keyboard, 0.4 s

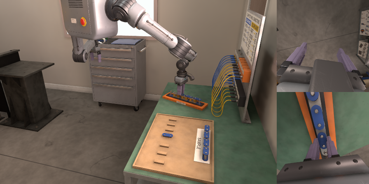R 280 634 1388, 0 100 0, -65 0 -76, 24. L -397 531 1916, 0 100 0, 73 0 -68, 94. Base. Camera 1539, -1 41 91, 100 2 0

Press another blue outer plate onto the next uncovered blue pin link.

R> f4 x24
